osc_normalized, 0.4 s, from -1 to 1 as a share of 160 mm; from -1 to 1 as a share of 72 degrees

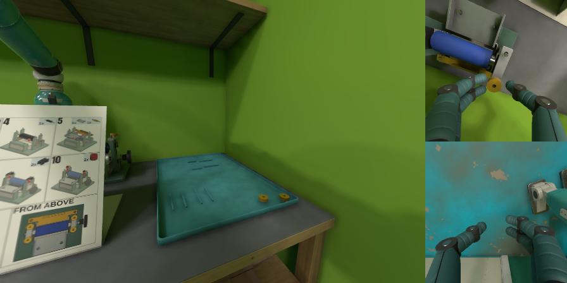R -83 -337 347, 0 0 -100, 34 94 0, 33, tips 0 -26 146, 12 24 147, -12 24 147. L 130 827 975, 0 0 -100, -100 5 0, 33, tips 0 25 145, 12 -25 147, -12 -25 147. Base. Head 46 11. Camera 170 67 1046, 68 70 -19, 72 -70 0

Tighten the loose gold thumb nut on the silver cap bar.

[0.000, 0.000, 0.000, 0.000, 0.000, 0.000, 0.47, 0.000, 0.000, 0.000, 0.000, 0.000, 0.000, 0.000, 0.000, 0.000, 0.006, -0.009, 0.005, -0.002, 0.003, 0.453, 0.48, 0.000, 0.000, 0.000, 0.000, 0.000, 0.000, 0.000, 0.000, 0.000, 0.000, 0.000, 0.000, 0.000, 0.000]
